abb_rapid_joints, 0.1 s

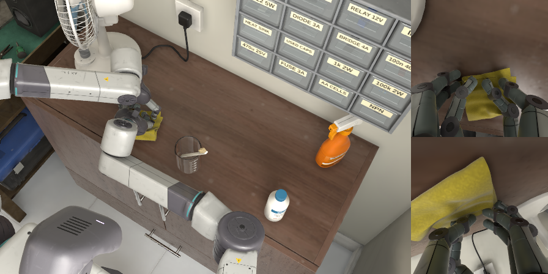R joints 79 -15 -96 74 23 -68 12, 603 310 822, 65 32 -69, -13 94 31, 11, tips 0 -14 146, 12 13 146, -12 14 147. L joints 119 56 -119 110 90 -70 153, 611 312 819, 6 1 -100, 19 -98 1, 66, tips 0 42 145, 12 -41 147, -12 -42 147. Torso joints 169. Camera 118 -215 1950, 41 25 -88, 53 -85 1
T_ROB_R: MoveAbsJ [79.3,-14.7,-95.9,73.6,22.8,-67.5,11.8], vmax, fine, tool0;
T_ROB_R: g_MoveTo 10.7;
T_ROB_R: Set_thumb [0.0,-14.5,145.6];
T_ROB_R: Set_index [11.5,13.0,146.2];
T_ROB_R: Set_middle [-11.5,13.6,146.7];
T_ROB_L: MoveAbsJ [118.7,56.1,-119.1,109.8,89.7,-70.2,152.9], vmax, fine, tool0;
T_ROB_L: g_MoveTo 66.0;
T_ROB_L: Set_thumb [0.0,42.0,145.4];
T_ROB_L: Set_index [11.5,-40.8,146.8];
T_ROB_L: Set_middle [-11.5,-41.5,146.5];
Set_torso [168.7];

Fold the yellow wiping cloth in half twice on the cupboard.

T_ROB_R: MoveAbsJ [79.6,-12.9,-95.9,75.8,23.5,-65.5,9.4], vmax, fine, tool0;
T_ROB_R: g_MoveTo 13.3;
T_ROB_R: Set_thumb [0.0,-17.0,146.5];
T_ROB_R: Set_index [11.5,13.2,146.8];
T_ROB_R: Set_middle [-11.5,12.9,146.8];
T_ROB_L: MoveAbsJ [118.6,55.9,-119.3,109.7,89.5,-70.3,153.0], vmax, fine, tool0;
T_ROB_L: g_MoveTo 66.7;
T_ROB_L: Set_thumb [0.0,42.6,145.6];
T_ROB_L: Set_index [11.5,-41.2,146.8];
T_ROB_L: Set_middle [-11.5,-41.1,146.5];
